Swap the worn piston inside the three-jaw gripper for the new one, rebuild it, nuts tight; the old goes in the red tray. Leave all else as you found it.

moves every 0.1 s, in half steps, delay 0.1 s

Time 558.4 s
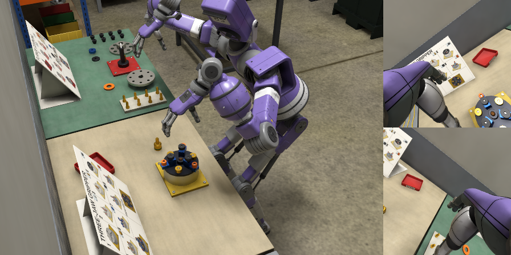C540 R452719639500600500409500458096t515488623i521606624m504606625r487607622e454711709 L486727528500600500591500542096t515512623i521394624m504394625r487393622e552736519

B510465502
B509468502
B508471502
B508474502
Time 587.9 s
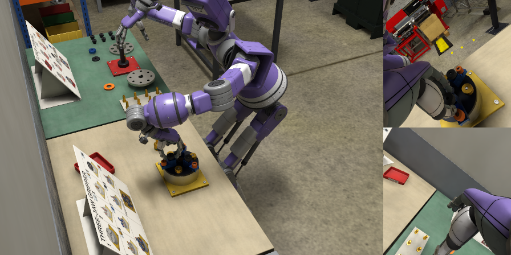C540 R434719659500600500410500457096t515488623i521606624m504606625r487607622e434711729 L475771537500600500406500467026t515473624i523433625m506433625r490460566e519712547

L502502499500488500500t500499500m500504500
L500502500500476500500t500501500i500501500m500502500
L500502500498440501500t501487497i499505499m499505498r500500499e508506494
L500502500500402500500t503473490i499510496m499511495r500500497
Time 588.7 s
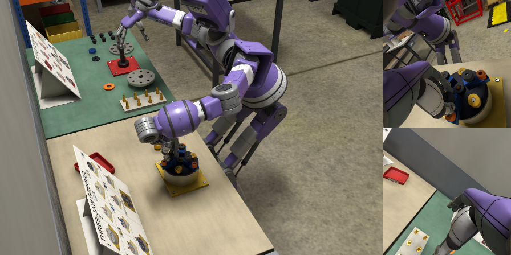C540 R434719659500600500410500457096t515488623i521606624m504606625r487607622e434711729 L475771537500600499462499407018t515469624i524436625m506436625r490460563e528714543

L500500500501380502500r500500497
L500498500501378502500t505467485
L500498500500380503500r500499497
L501500502500380503500
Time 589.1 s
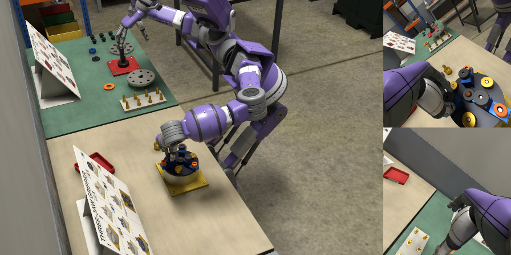C540 R434719659500600500410500457096t515488623i521606624m504606625r487607622e434711729 L475771537501600500546499411018t515469624i524436625m507436625r490459560e550717540

L498500501500388503500
L498500501501396502500r500499498
L498500501501402502500
L498500501501404502500
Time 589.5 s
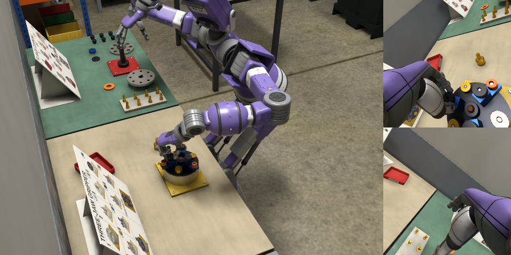C540 R434719659500600500410500457096t515488623i521606624m504606625r487607622e434711729 L475771537501600500596499472018t515469624i524436625m507436625r490458557e569723542

L499500498500400500500
L499500498500398500500
L497500500498398501500
L499500498498394501500
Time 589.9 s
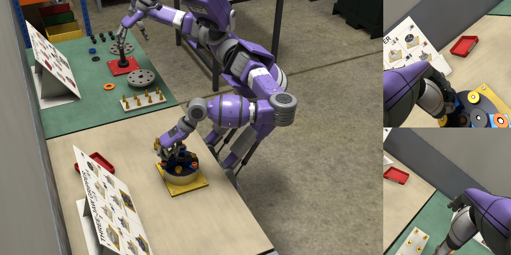C540 R434719659500600500410500457096t515488623i521606624m504606625r487607622e434711729 L475771537501600501592499540018t515469624i524437625m507436625r490458556e573725543

L499500498500384500500
L499500498499378498500
L499500498499374498500e377460492
L499500498500376497500e377462502
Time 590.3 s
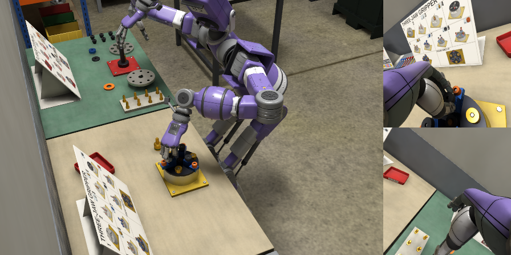C540 R434719659500600500410500457096t515488623i521606624m504606625r487607622e434711729 L475771537499600501536500593018t515470624i524437625m507436625r490458556e558719540

L499500498500376497500t506466485r500499500
L500500500499406496500e413480512
L500500500499454496500
hold
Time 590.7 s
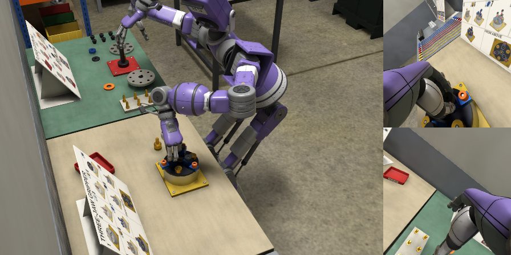C540 R434719659500600500410500457096t515488623i521606624m504606625r487607622e434711729 L475771537499600500458499591018t515470624i524437625m507436625r490457556e537713541

hold
Lt506467486m498516493
L500498500499504498500t503484495i499508498m499508497
L500498500500508500500t499500500i500499500m501500500
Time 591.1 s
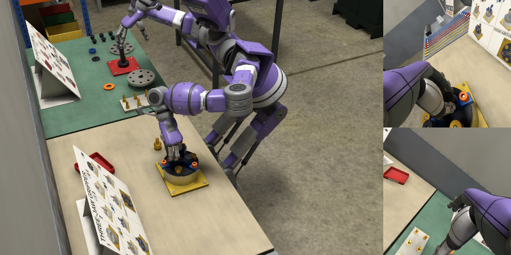C540 R434719659500600500410500457096t515488623i521606624m504606625r487607622e434711729 L475771537500600500453500588018t515470624i524437625m507436625r490457556e535713542

L502498499500518500500t500501500m501499500
L502496499500532500500t500501500i500499500m501498500
L502496499500568500500t500501500i500498500m500498500
L500498500500600500500t499502500i500497500m500497500
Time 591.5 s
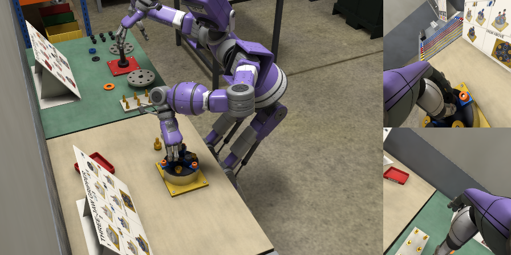C540 R434719659500600500410500457096t515488623i521606624m504606625r487607622e434711729 L475771537500600500465500594023t515473624i524435625m507434625r490457556e538713541

L503500500500616500500t499505500i500495500m500496500r500502504
L501500502500620500500i499497500m499497500r500503506
L500500500500620500500m499499500r500503507
L500500500501618502500t501500500r500501506
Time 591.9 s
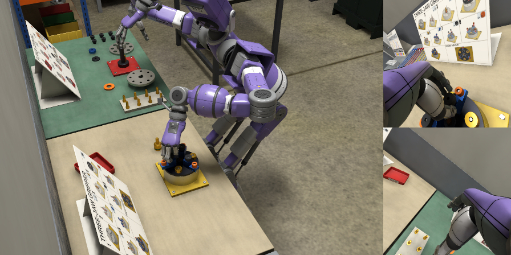C540 R434719659500600500410500457096t515488623i521606624m504606625r487607622e434711729 L475770537501600500539500592031t514477624i524431625m507430625r490459559e558719540

L502500499501612502500
L502498499501604502500
L500498497501598502500r500500501
L499500498501596502500
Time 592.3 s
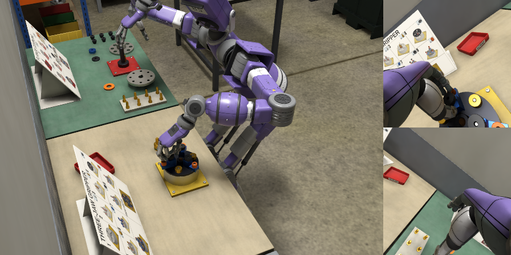C540 R434719659500600500410500457096t515488623i521606624m504606625r487607622e434711729 L475770537501600500593499537032t515477624i523430625m506430625r490460565e573725543

L499500498501598502500
Re502500499 L499500498503600500500e459478489
L497498500503602500500
L497498500501606502500
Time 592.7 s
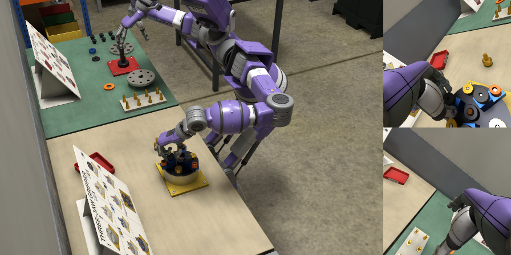C540 R434719659500600500410500457096t515488623i521606624m504606625r487607622e434711729 L475771537501600500595499468032t515477624i523430625m506430625r490460566e569724542

L498502501500614500500e400478489
L499500498500620500500
L497498500500624500500e376478504
L498500501500622500500
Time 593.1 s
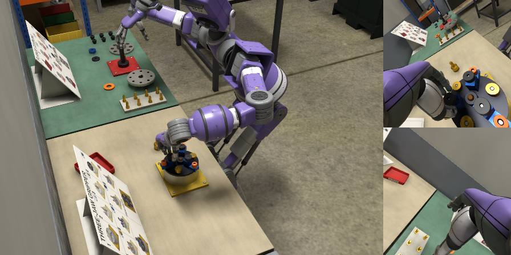C540 R434719659500600500410500457096t515488623i521606624m504606625r487607622e434712729 L475770537500600500543500410032t515477624i523430625m506430625r490460566e550719540

L498500501499622498500
L500502500498620497500e405492524
L500502500498622497500
L500502500496622498500e439470525
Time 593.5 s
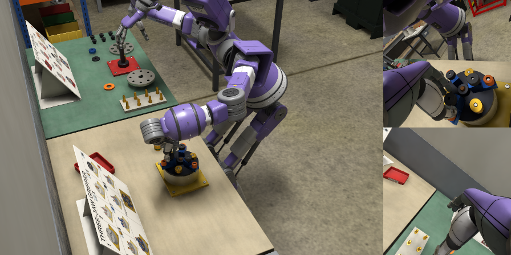C540 R434719659500600500410500457096t515488623i521606624m504606625r487607622e434712729 L475770537499600501460500408032t515477624i523430625m506430625r490460566e528717543

L503506500497622500500e462464520
L502504499499594498500
L502502499499544498500
hold
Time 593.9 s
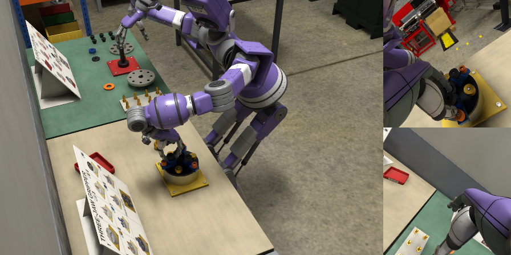C540 R434719659500600500410500457096t515488623i521606624m504606625r487607622e434712729 L475771537499600501407500464032t515477624i523430625m506430625r490460566e519712546

hold
Lt500499500i500499500
L500500500499498498500t500495500i500504500m500505500
L500500500499496498500t500495500e500494503
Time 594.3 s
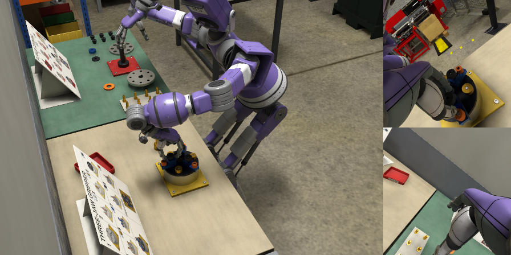C540 R434719659500600500410500457096t515488623i521606624m504606625r487607622e434712729 L475771537500600500405500469031t515476624i523430625m506430625r490460566e519712546

L500500500500494500500t500495500m500505500e497492502
L499500498500492500500t499500500i500504500m500505500e500494503
L500500500500486500500i500504500m500501500e502504499
L500500500500476500500i500504500
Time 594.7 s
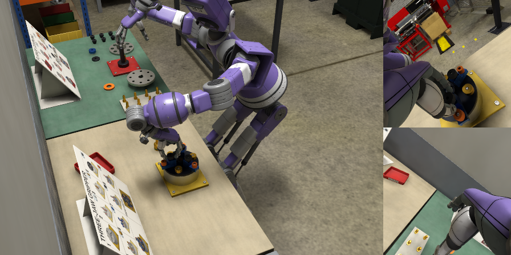C540 R434719659500600500410500457096t515488623i521606624m504606625r487607622e434712729 L475771537501600500407501464023t515473625i524435625m506435626r490460566e519711547

L500502500500440500500t502485496i499504498m500506497r500500499
L497502500498402501500t503474491i499508497m499511495r500500497e527512489
L499500498500382500500t503476492
L500500500501380502500t503476492i498511497m499513495r500500497e567504478
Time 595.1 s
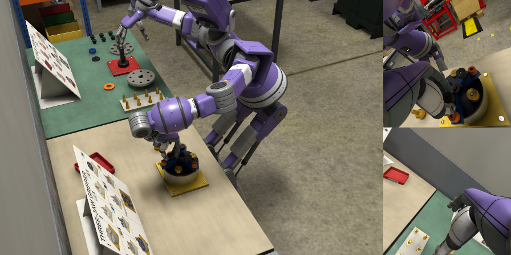C540 R434719659500600500410500457096t515488623i521606624m504606625r487607622e434712729 L475771537500600499435500424019t515470624i524436625m506436625r490460564e521713545

L500500500501378502500t503474490i498513496m500515494r500500497
L500500500500378500500t504470488i497515495m500517493
L500500500500378500500t504467486i497517494m499518492r500500497
L500500500500378503500r500499497
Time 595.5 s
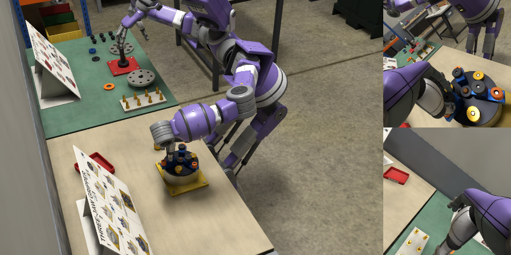C540 R434719659500600500410500457096t515488623i521606624m504606625r487607622e434711729 L475771537501600500516499401019t516470624i524436625m507436625r490460560e538715541

L500500500500380503500t503467485
L500500500501378502500i498516494r500499498
L500500500501388502500
L500500500501398502500
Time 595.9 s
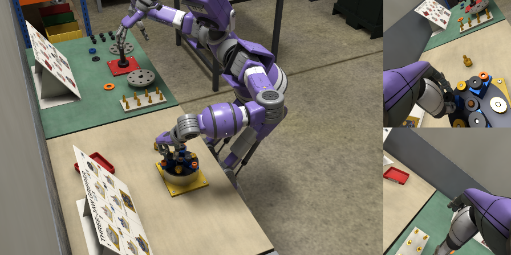C540 R434719659500600500410500457096t515488623i521606624m504606625r487607622e434711729 L475771537501600500585499447018t516469624i524437625m505437625r490459557e562720541

L498500501501400502500t502467485r500499499
L497500500501402502500
L499500498500404500500
L499500498500402500500
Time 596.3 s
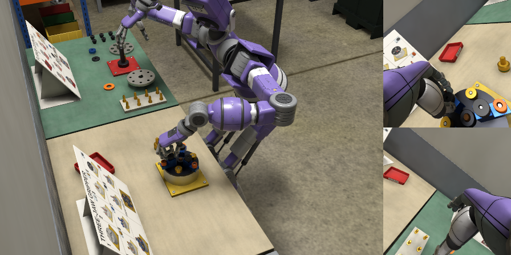C540 R434719659500600500410500457096t515488623i521606624m504606625r487607622e434711729 L475771537500600500599500515018t516469624i524437625m505437625r490458556e573725543

L499500498500398500500
L499500498500392500500
L499500498499384498500
L499500498499378498500
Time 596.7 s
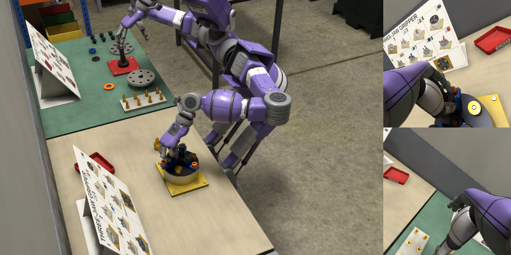C540 R434719659500600500410500457096t515488623i521606624m504606625r487607622e434711729 L475771537499600501563500577018t516469624i524437625m505437625r490458556e568723542

L499500498499378498500e377456495
L499500498500376497500
L502498499499376496500e382468511
L500500500499408496500
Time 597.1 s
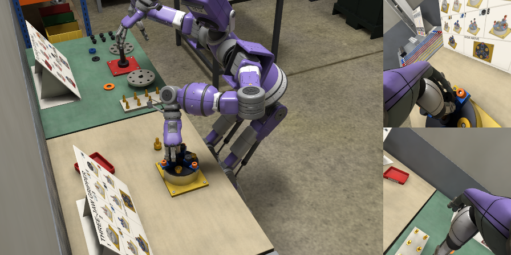C540 R434719659500600500410500457096t515488623i521606624m504606625r487607622e434712729 L475771537498600501483499599018t515469624i524437625m504437625r490458556e546715540

L500500500499452496500
Lt502467485m501517492r500499499
Lt501471488i497514495m501515493
L501500502t500478492i498510496m501512495
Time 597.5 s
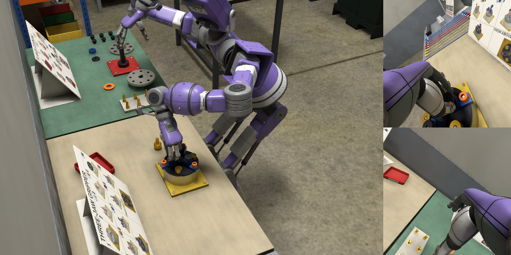C540 R434719659500600500410500457096t515488623i521606624m504606625r487607622e434712729 L475771537500600500453500588018t515469624i524437625m505437625r490457556e535713542

L501498502500502500500t500489497i499505499m500506498
L500498500500506500500t501500500i501500500m499500500r500501501
L500498500500514500500t501500500i500499500m499499500
L499496498500524500500t500501500i500498500m499499500
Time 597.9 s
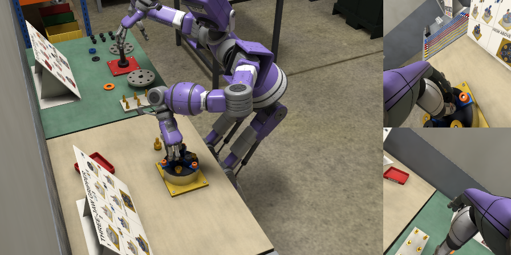C540 R434719659500600500410500457096t515488623i521606624m504606625r487607622e434712729 L475771537500600500456500590021t515472624i524436625m505436625r490457556e535713541

L500496497500552500500t500501500i500498500m500498500
L502496499500588500500t500502500i500497500m500497500e579512491
L503498500500612500500t500505499i500496500m501495499r500501504
L503500500501620502500m501497499r500501505
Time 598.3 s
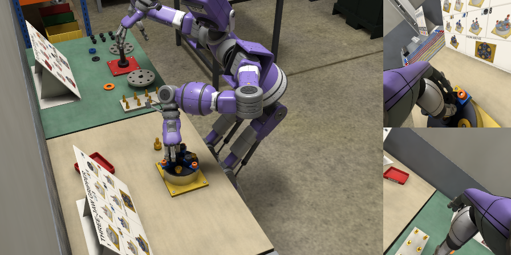C540 R434719659500600500410500457096t515488623i521606624m504606625r487607622e434712729 L475770537500600500500500600026t515474625i524433625m505433625r490458556e544714540

L500502500501622502500m501498500r500501505
L500500500501618502500t500500501r500501505
L501500502501612502500t500499501r500501505
L502498499500606503500
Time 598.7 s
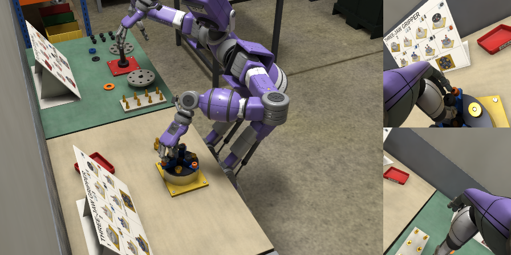C540 R434719659500600500410500457096t515488623i521606624m504606625r487607622e434712729 L475770537501600500575499566032t515477624i524431625m506430625r490460563e566722541

L502500499500600503500
L499500498501598502500
L499500498503596500500
Re502500499 L499498498503600500500e464482490
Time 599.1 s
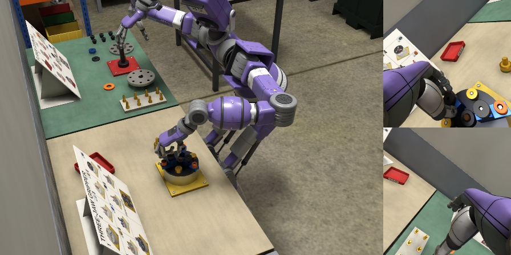C540 R434719659500600500410500457096t515488623i521606624m504606625r487607622e434712729 L475770537501600499600499501031t515476625i524431625m506430625r490460566e573725543

L500500500501604502500
L499498498501608502500
L500502500500614500500
L497500500500618500500
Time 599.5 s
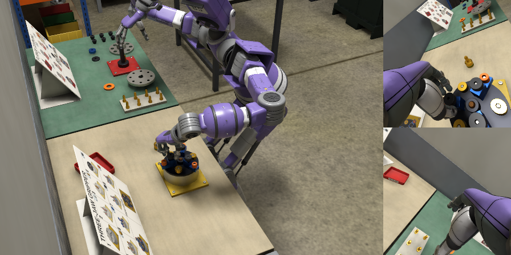C540 R434719659500600500410500457096t515488623i521606624m504606625r487607622e434712729 L475770537500600500574500433031t515476625i524431625m506430625r490460566e563722541

L498502501500622500500e378484499
L500502500499622498500
L500500500499620498500e383484516
L500500500499620498500
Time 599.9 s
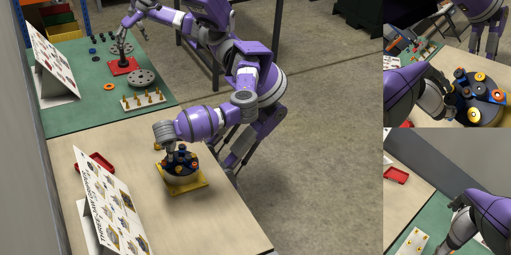C540 R434719659500600500410500457096t515488623i521606624m504606625r487607622e434712729 L475770537499600500498500400031t515476625i524431625m506430625r490460566e540719540

L500500500498622497500e416486525
L500502500498620497500e433470527
L500502500496622498500e447460524
L500504500496606498500e471464518
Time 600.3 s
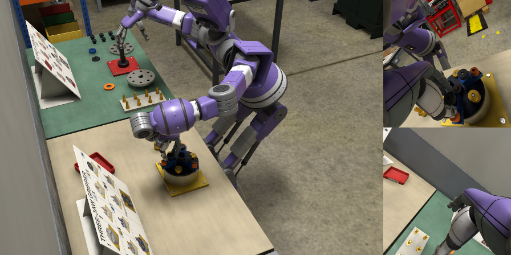C540 R434719659500600500410500457096t515488623i521606624m504606625r487607622e434712729 L475770537499600501424500435031t515476625i524431625m506430625r490460566e523715544

L502504499498562497500
L500502497499522498500
hold
hold
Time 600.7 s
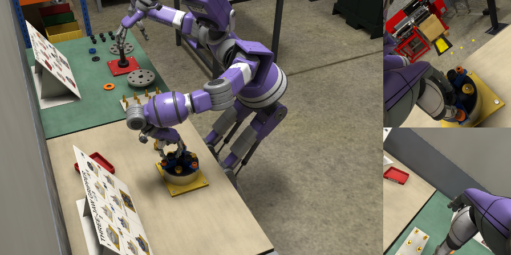C540 R434719659500600500410500457096t515488623i521606624m504606625r487607622e434712729 L475771537500600500405500468031t515476625i524431625m506430625r490460566e519711547

L500500500500498500500t500495500i499503500m500504500
L501500502500494500500t500494500i499504500m500505500
L500500500500492500500m500505500
L500500500500490500500t500495500i500504500m500505500
L500500500500488500500t500500499i500504500m500502500
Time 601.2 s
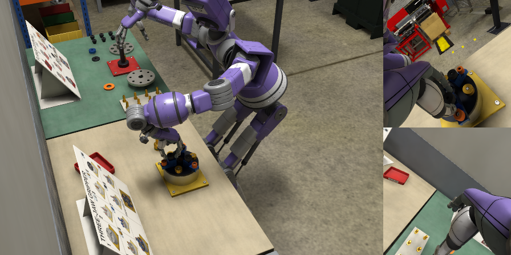C540 R434719659500600500410500457096t515488623i521606624m504606625r487607622e434712729 L475771537500600500406500465024t515472625i523434625m506434625r490460566e519711547

L500500500500478500500t501487496i499505499m500506498r500500499
L500500500500442500500t503473490i498510496m500511494r500500497e509506495
L500500500500404500500t505463484i498515494m499516492
L502500499500384500500r500500497e546512481
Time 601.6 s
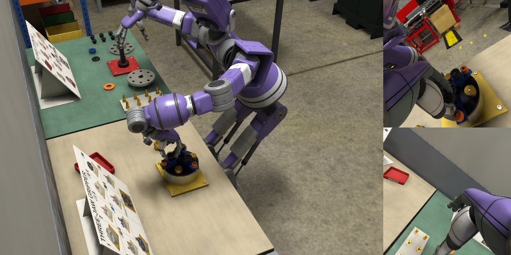C540 R434719659500600500410500457096t515488623i521606624m504606625r487607622e434712729 L475771537500600500415500447020t515470624i523436625m506436625r490460565e520712546

L502500499500382500500i498516495m499517493r500500497
L502500499500380500500t504467485i497516494e583506476
L500500500501378502500r500500497
L500500500501380502500
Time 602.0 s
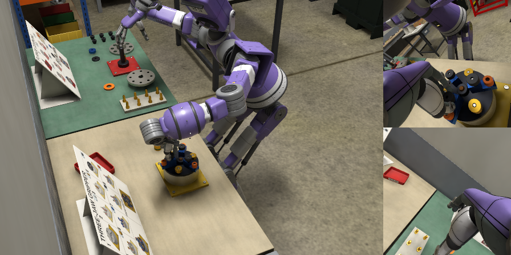C540 R434719659500600500410500457096t515488623i521606624m504606625r487607622e434712729 L475771537501600499483500401018t515468624i524435625m504436625r490460561e532714542

L500500500500380503500i498517494r500499497
L498500501500380500500
L498500501501382502500
L498500501501390502500r500499499
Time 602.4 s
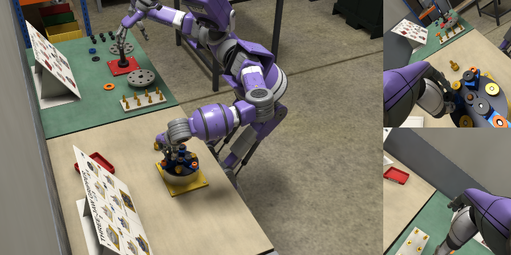C540 R434719659500600500410500457096t515488623i521606624m504606625r487607622e434712729 L475771537501600499563499423018t516469624i524436625m504437625r490459558e556718540

L498500501501394502500
L498500501501400502500
L497500500501400502500r500499499
L499500498500402500500
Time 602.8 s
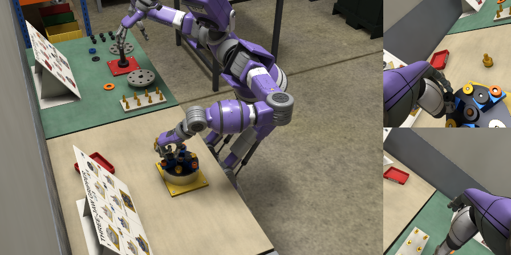C540 R434719659500600500410500457096t515488623i521606624m504606625r487607622e434712729 L475771537501600500599499487018t516469624i524436625m504437625r490458557e572724543

L499500498500404500500
L497500500500400500500
L499498498499394498500
L499498498499384498500
